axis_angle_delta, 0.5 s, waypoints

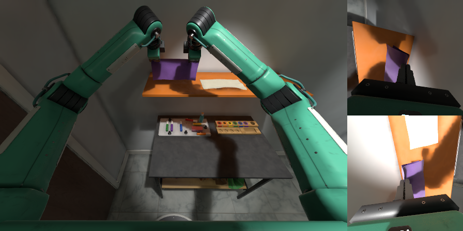R 762 -86 578, 70 0 -71, -71 0 -70, 2. L 764 83 580, 70 0 -72, 72 0 70, 2. Base. Head 0 43. Camera 141 0 770, 73 0 -68, 0 -100 0

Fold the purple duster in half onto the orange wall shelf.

right position: 9.2 -0.2 -1.0; rotation: -0.06 -0.97 -0.25 0.3; gripper: 0.3
left position: 9.2 0.3 -1.1; rotation: 0.21 -0.91 0.35 0.4; gripper: 0.0
base: 0.0 0.0 0.0
head: 0.2 0.0
